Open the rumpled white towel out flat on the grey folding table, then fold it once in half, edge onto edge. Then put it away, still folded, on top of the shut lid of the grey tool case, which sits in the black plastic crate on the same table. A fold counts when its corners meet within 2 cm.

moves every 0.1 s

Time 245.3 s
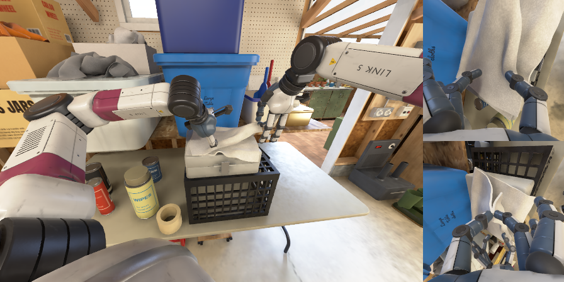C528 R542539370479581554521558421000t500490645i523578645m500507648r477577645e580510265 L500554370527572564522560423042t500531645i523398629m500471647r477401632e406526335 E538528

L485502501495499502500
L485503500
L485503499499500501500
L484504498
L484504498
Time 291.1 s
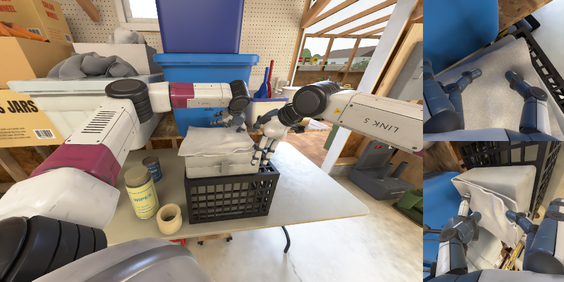C528 R540555368468572562496564423045t500468645i523599632m500531646r477603629e595524263 L523562408505577564589526463042t500531645i523398629m500471647r477400631e445518348 E538528

hold
R500500500
R500500501
R500503504
R499506507
R498508509
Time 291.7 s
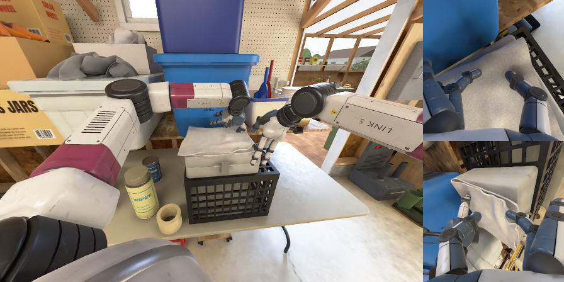C528 R540556370468572562496564423045t500468645i523599632m500531646r477603629e593525263 L523562408505577564589526463042t500531645i523398629m500471647r477400631e445518348 E538528

R498507509
R499506507
R500506505
R500507503
R500507502
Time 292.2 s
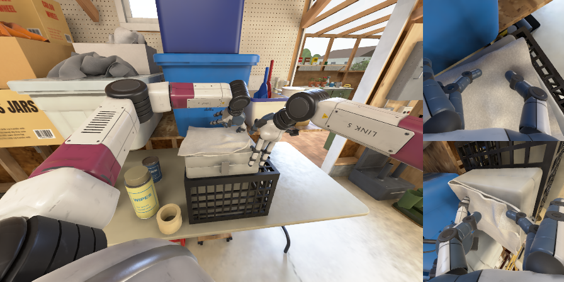C528 R539560373468572562496564423045t500468645i523599632m500531646r477603629e591528265 L523562408505577564589526463042t500531645i523398629m500471647r477400631e445518348 E538528

R500506501
R500506501
hold
L500502501t500502500
Rm500505502 L500502503
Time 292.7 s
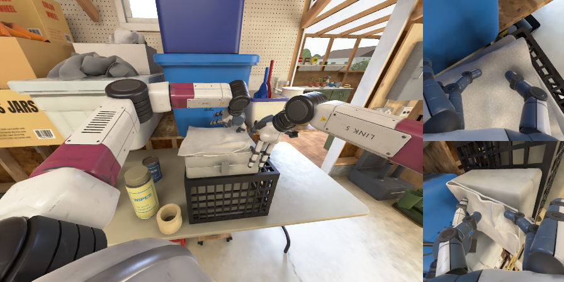C528 R539561373468572562496564423041t500468645i523599632m500527645r477603629e591528266 L523562408505577564589526463042t500531645i523398629m500471647r477400631e445518348 E538528

L500502505
Rm500506502 L499502506t500502500
Rm500507502 L499502507
Rm500508502 L499502507
Rm500509502 L499502507
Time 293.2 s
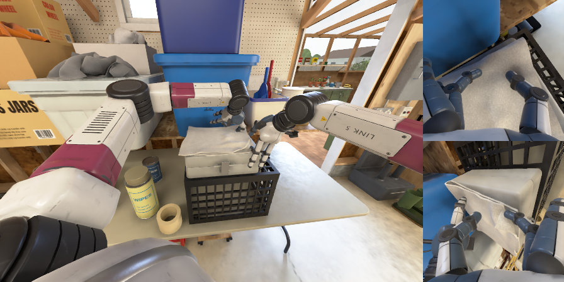C528 R539561373468572562496564423041t500468645i523599632m500527646r477603629e591528266 L523562411505577564589526463044t500532645i523398629m500471647r477400631e445518348 E538528

L499502507
Rm500510502 L499502507
R500503501 L499502507t500500501
Rm500511502 L499502507
L499502507
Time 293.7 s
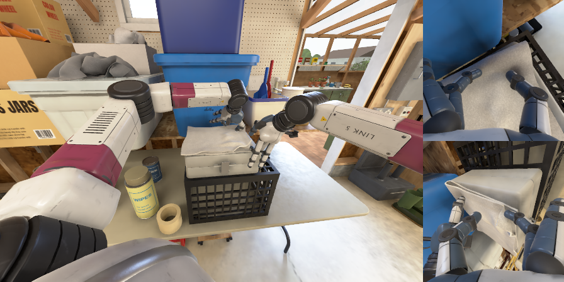C528 R539561373468572562495564423042t500468645i523599632m500527646r477603629e591529266 L523562414505577564589525463044t500532645i523398629m500471647r477400631e446519348 E538528

Rm500512502 L499502507t500499500
Rm500513502
Lt500498500
Rm500514502
Rm500515502 Lt500498500
hold
R500500501m500516502 Lt500498500
R501498500
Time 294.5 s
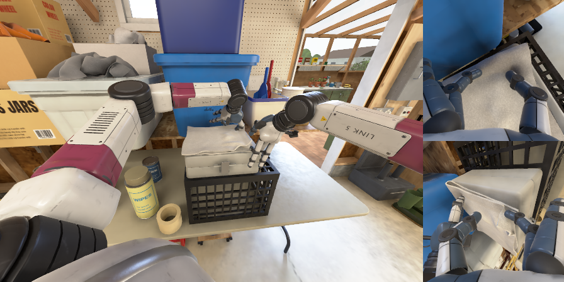C528 R539561373468572562495564423043t500468645i523599632m500529647r477603629e591528266 L523562415505577564589525462043t500532645i523398629m500471647r477400631e446519348 E538528

R501497498m500515502 Lt500498500
R502498497 L499501502
R504499495 L499494502
R505500494m500507500 L499487501
R505500493m500505500 L498482498
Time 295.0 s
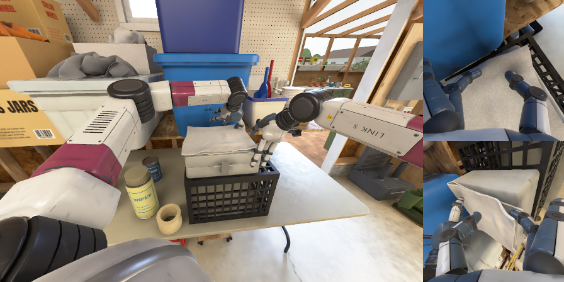C528 R540559372468572562495564423051t500468645i523599632m500537648r477603629e593527264 L522561415504577564589526463042t500530645i523398629m500471647r477400631e446518348 E538528

R505501493m500503499 L495482495500502501500
R506500493m500502499 L488484491500505501500t500501500
R506500492m500500499 L480486486499508501500
R508499492m500499500 L473486481499510502500
R508498491m500495500 L469484477499512503500
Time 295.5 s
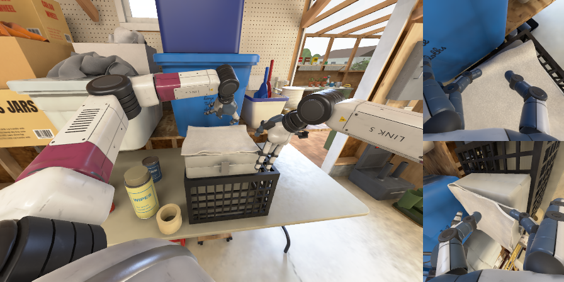C528 R544559367468572562496564423052t500468645i523599632m500538647r477603629e598527261 L514551409510577563584527453042t500530645i523398629m500471647r477400631e434516345 E538528

R509497492m500493500 L466484474499514503500
R509496493499499498500 L464484472498515503500
R509495494499497496500 L463486471498515504500e457515486
R510492494499496494500 L463488470498514504500
R513489494498495491500 L463491469498514504500
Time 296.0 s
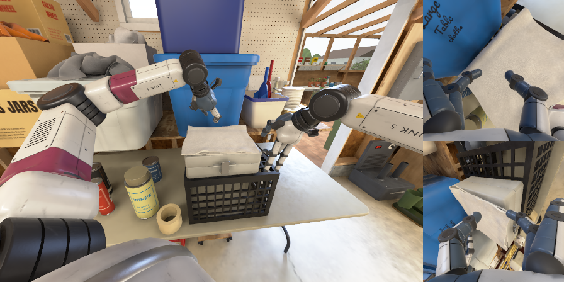C528 R549557364470574560501563423045t500468645i523599632m500531647r477603629e601525258 L496543394521579558567531433042t500531645i523398629m500471647r477400631e411521337 E538528

R515487493498494489500 L463492469498513504500
R513488494498494490500 L465494470498512504500
R512489495498496492500 L470495473498511504500
R510492496499497493500 L475496477498509504500
R507494497499497495500 L479497481498507503500
